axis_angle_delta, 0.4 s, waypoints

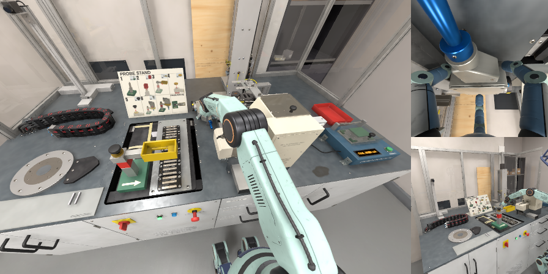R 794 87 903, 60 -5 -80, 47 83 30, 90, tips 0 -53 147, 46 27 146, -46 27 146. Base. Camera 52 199 1497, 66 -10 -74, -14 -99 0

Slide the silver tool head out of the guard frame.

position: 0.0 0.0 0.0; rotation: 0.24 0.96 0.10 0.3; gripper: 6.2; thumb: 0.0 1.5 -0.6; index: -1.3 -0.7 -0.7; middle: 1.3 -0.7 -0.7
base: 0.0 0.0 0.0
